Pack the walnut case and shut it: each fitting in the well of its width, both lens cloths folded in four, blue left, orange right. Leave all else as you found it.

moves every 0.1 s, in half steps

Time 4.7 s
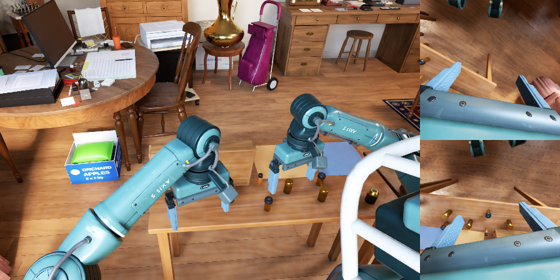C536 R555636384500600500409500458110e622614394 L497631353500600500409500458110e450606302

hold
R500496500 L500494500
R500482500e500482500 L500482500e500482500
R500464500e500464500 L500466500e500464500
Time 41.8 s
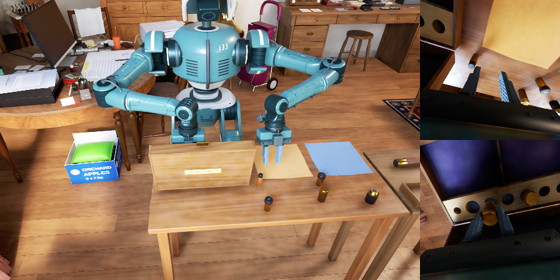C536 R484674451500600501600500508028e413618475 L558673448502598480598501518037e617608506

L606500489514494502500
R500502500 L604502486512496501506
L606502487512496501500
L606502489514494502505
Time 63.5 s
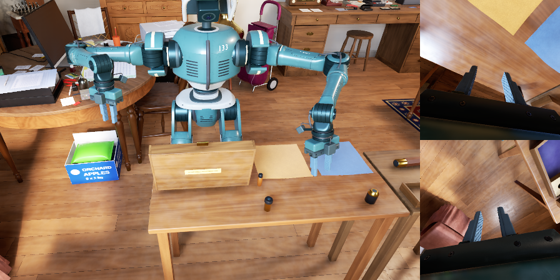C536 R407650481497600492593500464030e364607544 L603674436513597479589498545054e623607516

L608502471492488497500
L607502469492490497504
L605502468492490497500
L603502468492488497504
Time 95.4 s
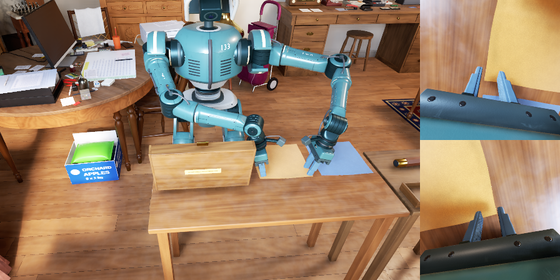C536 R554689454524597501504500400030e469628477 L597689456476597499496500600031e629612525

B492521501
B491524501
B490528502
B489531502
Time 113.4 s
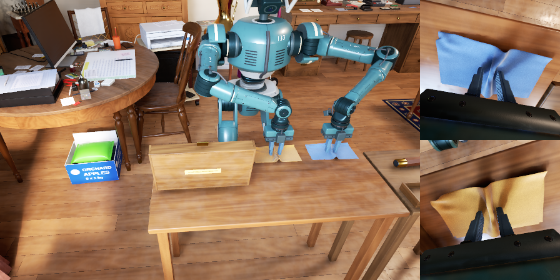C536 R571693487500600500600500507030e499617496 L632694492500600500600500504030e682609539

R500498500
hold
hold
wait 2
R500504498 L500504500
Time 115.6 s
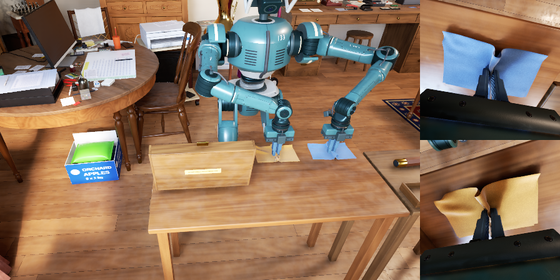C536 R571694487500600500600500506006e500617496 L632694491500600500600500504008e682610539

hold
hold
hold
hold
hold
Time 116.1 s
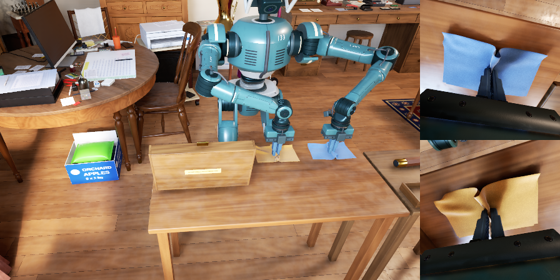C536 R571694487500600500600500506006e500617496 L632694491500600500600500504003e682610539

hold
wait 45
R502498500500500500510
R504496501500500500522
hold
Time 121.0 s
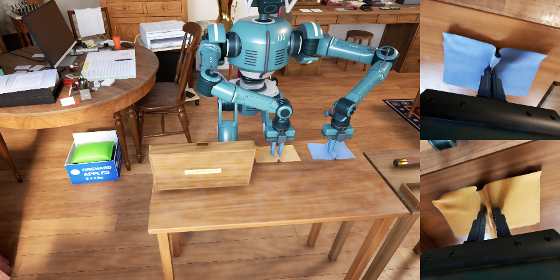C536 R572694487500600500600500506024e500617496 L632694491500600500600500504003e682610539

hold
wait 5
R500504500
R502512498
R504514499
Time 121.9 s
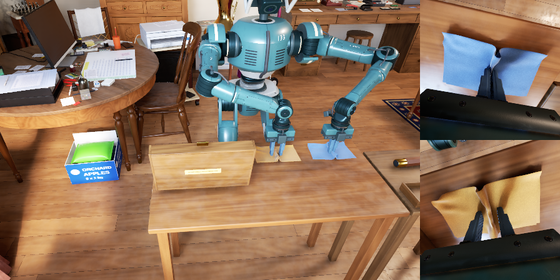C536 R572694487500600500600500506028e501617496 L632694491500600500600500504003e682610539

R502514500502500500500
R500514500502500500490
R500510500500500500490
hold
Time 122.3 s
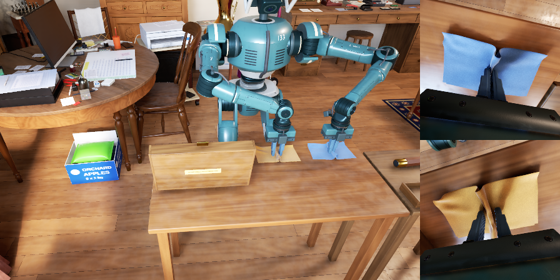C536 R572694487500600500600500507019e501618496 L632694491500600499600500504003e682610539

R498508502
R498508502502500500493
hold
hold
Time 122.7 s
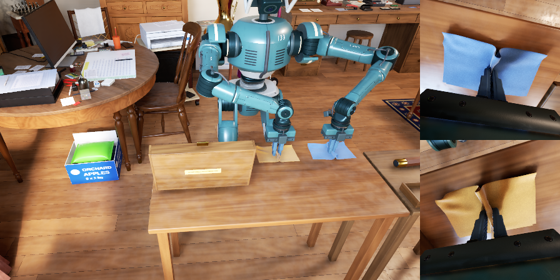C536 R572694487500600500600500507012e501618496 L632694491500600500600500504003e682610539

hold
R500508500500500500495
hold
R500508500500500500503
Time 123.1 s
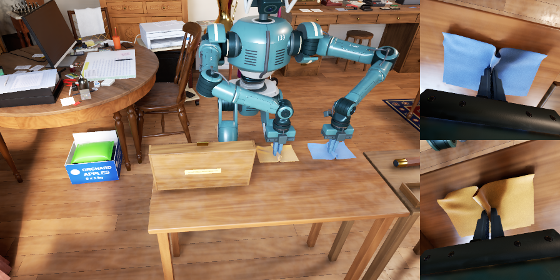C536 R572694487500600500600500507006e501618496 L632694491500600500600500504003e682610539

hold
R498508500502500500495
hold
hold
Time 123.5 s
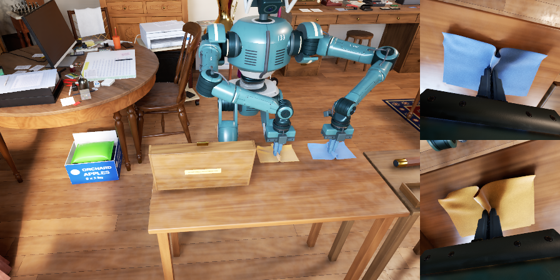C536 R572694487500600500600500507003e501618496 L632694491500600500600500504003e682610539

hold
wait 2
R500486502 L500486502
R496460501 L498458502
R486428498 L488428498
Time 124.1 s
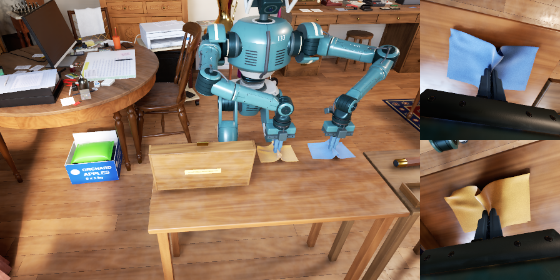C536 R572689487500600501600500507003e500616496 L631689492500600500600500504003e683608540

R472408498 L476412499
R458404496 L460406496
R444408494 L444406494
R425426487 L424424491e462460454
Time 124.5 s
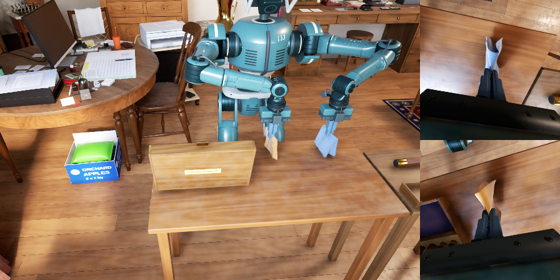C536 R562669486501600500600499507003e490605497 L622669491500600500600500504003e681601538

R408444481500500502500 L407444487500498500500
R398464479 L396468481
R392476479500498500500 L390482478500498500500
R390484478 L386490480500498500500
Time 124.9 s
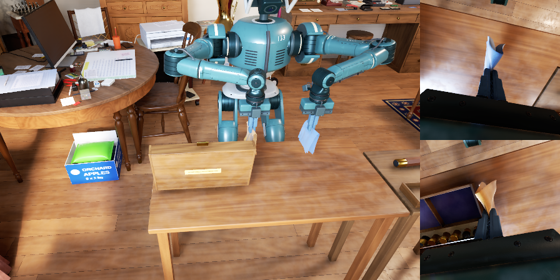C536 R543662483501600500600499507003e471601503 L603663488501600500600499505003e667596524

R390486478e419492547 L383490481
R392486479502498502500e424492550 L383488481500498502500
R396490479e434496549 L385486482
R400506480 L383488483500498502500
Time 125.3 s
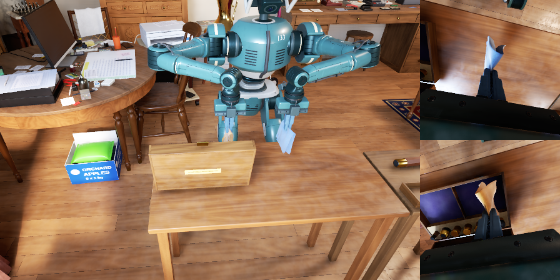C536 R517659478500600501600500509003e454600514 L575660483500600500600500507003e647595511

R407522485 L383492483
R417536490 L387498482498498502500e398498477
R424544493 L395508483497498504500
R428548494 L405524484498498512500
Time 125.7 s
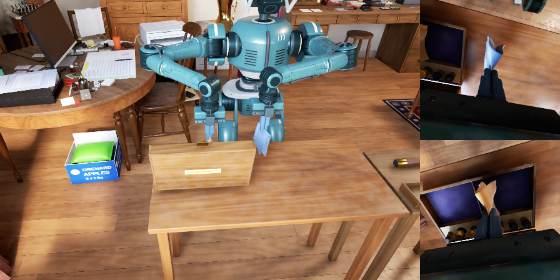C536 R500667476500600501600500509003e444603523 L551660480499600500600501508003e624595506

R432550496 L417538486497500522500
R438548495 L425548489496500526500
R442544496 L428550492496500526500
R442544494 L432550494496500526500
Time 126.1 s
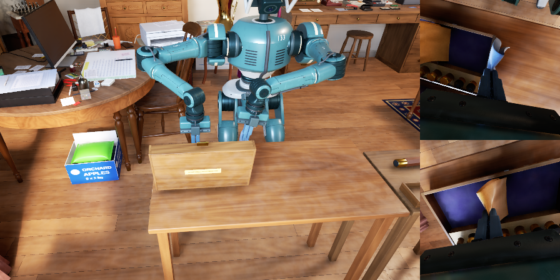C536 R486677475500600501600500508003e439607530 L535670478481598498598519508003e616604505

R442544494 L438548495496500528500
R446540494 L438548495496500528500
R448536497 L438546495498500528500
R448534497 L440542495498500526500
